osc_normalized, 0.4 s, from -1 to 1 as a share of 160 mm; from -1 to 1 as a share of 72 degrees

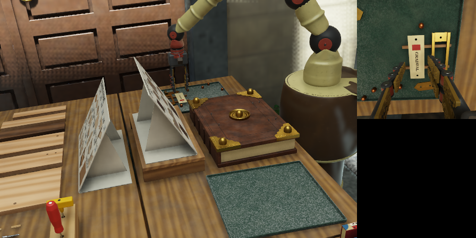R 530 -456 936, 0 0 -100, 97 -23 0, 50. Base. Camera 1263 1250 1720, -34 -82 -46, -91 42 -7

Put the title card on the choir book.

[0.003, 0.011, -0.001, 0.000, 0.000, 0.000, 0.24, 0.000, 0.000, 0.000]
